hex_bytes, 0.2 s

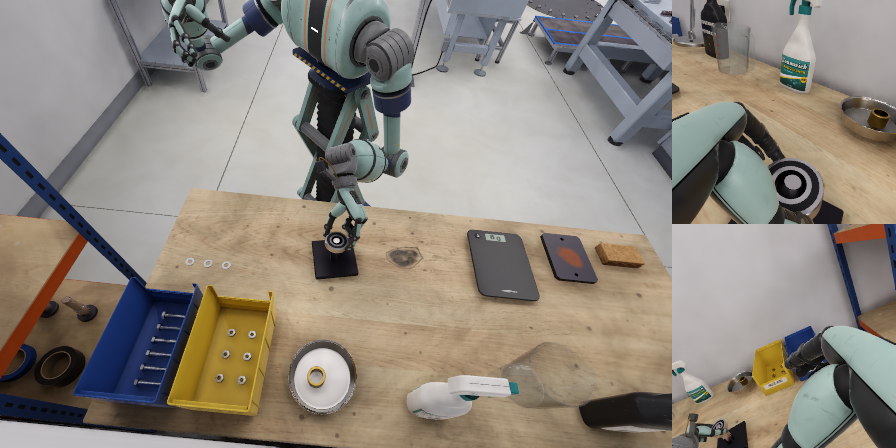R -285 399 809, 75 52 -42, -47 -4 -88, 96, tips 15 -12 123, 21 106 124, 4 106 125, -13 107 122. L 54 701 450, -36 78 -52, -78 5 62, 36, tips 17 -11 125, 15 -80 125, 6 -45 63, -10 -43 56. Camera 797, 6 81 58, 100 -7 0

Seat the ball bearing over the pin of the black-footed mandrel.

80080080080080080000080080080080080080080080080080080080077480D8B5800800800C757FF81D80D7FB7DA812800800800800800800
